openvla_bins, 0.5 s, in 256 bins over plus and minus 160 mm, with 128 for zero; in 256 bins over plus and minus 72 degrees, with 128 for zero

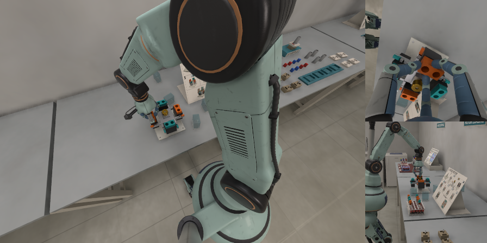R -156 -22 615, 6 51 86, -38 -78 49, 27, tips 0 -20 145, 19 11 146, -20 11 145. Base. Camera 665, 0 -50 -87

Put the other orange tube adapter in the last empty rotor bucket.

128 133 137 128 128 128 22 128 128 128 128 128 128 128 128 128 128 128 128
